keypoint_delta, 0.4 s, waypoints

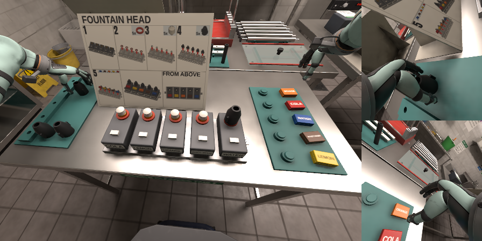R 416 289 418, 0 100 0, 35 0 94, 59, tips 13 3 105, 18 75 105, 4 75 105. L -425 368 450, 0 100 0, -73 0 -68, 64, tips 13 -1 105, 17 -78 106, 3 -77 105. Base. Head 5 37. Camera 405, -2 81 59, 100 3 0

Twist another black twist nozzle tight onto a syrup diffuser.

R500500500499500495502500504t500500500i500500500m500500500 L500503499497500497503500503t500500500i500500500m500500500 B500500500
